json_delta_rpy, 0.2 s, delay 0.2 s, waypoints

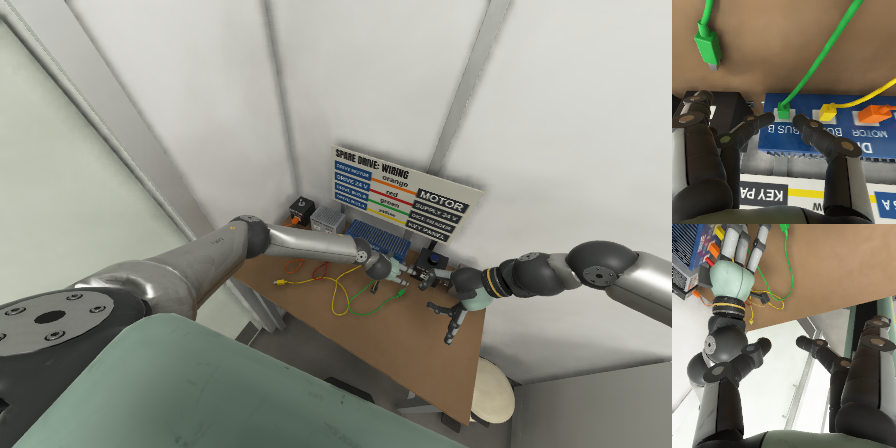R 430 -115 258, -4 58 -81, -64 -64 -42, 28, tips 0 -24 145, 23 94 136, 0 22 147, -23 102 129. L 600 -12 69, 57 -17 -81, 27 96 -1, 20, tips 0 19 144, 23 -84 142, 0 -18 147, -23 -88 141. Base. Camera 129 25 814, 61 23 -76, 35 -94 0

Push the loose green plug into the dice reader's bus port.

{"right": {"position": {"x": -0.3, "y": 0.7, "z": 0.2}, "rotation": {"roll": -0.2, "pitch": 0.4, "yaw": 0.0}, "grip": 0.23, "thumb": {"thumb_x": 0.0, "thumb_y": -0.7, "thumb_z": -0.1}, "index": {"index_x": 0.0, "index_y": 4.1, "index_z": -3.8}, "middle": {"middle_x": 0.0, "middle_y": -0.3, "middle_z": -0.1}, "ring": {"ring_x": 0.0, "ring_y": -0.6, "ring_z": 0.4}}, "left": {"position": {"x": -39.8, "y": 25.6, "z": 38.8}, "rotation": {"roll": -4.4, "pitch": 2.6, "yaw": -2.1}, "grip": 0.24, "thumb": {"thumb_x": 0.0, "thumb_y": 4.3, "thumb_z": 0.9}, "index": {"index_x": 0.0, "index_y": -17.4, "index_z": -11.5}, "middle": {"middle_x": 0.0, "middle_y": -5.0, "middle_z": 0.0}, "ring": {"ring_x": 0.0, "ring_y": -11.4, "ring_z": -9.2}}, "base": {"forward": 0.2, "left": 0.0, "turn_left": 0.0}}
